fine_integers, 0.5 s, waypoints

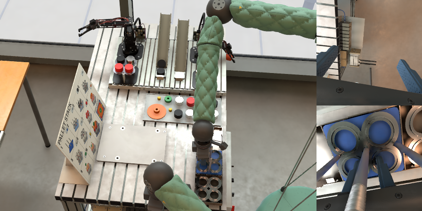R 585 95 6, -9 -1 -100, -12 99 0, 26. L 698 483 276, 0 0 -100, 0 100 0, 110. Base. Camera 566 1105 1601, 13 -61 -78, -98 -20 0
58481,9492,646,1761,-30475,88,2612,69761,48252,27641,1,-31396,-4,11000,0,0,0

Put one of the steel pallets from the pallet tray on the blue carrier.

58446,9562,601,1761,-30465,96,4111,69768,48260,27638,-1,-31400,1,11000,0,-2,2
